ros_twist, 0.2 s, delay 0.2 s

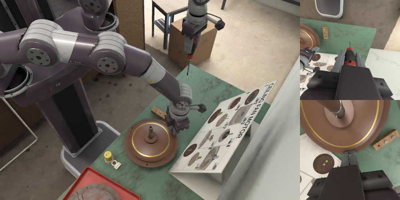R 474 134 60, 0 0 -100, -87 49 0, 7. L 361 370 271, 0 0 -100, 5 100 0, 33. Base. Camera 679 -282 865, -38 47 -80, 78 63 0

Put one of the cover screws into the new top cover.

right_twist: {linear: {x: -0.001, y: 0.000, z: -0.005}, angular: {x: 0.00, y: 0.00, z: 0.00}}
right_gripper: {position: 0.000}
left_twist: {linear: {x: 0.000, y: 0.000, z: 0.000}, angular: {x: 0.00, y: 0.00, z: 0.00}}
left_gripper: {position: 0.023}
cmd_vel: {linear: {x: 0.000, y: 0.000}, angular: {z: 0.00}}
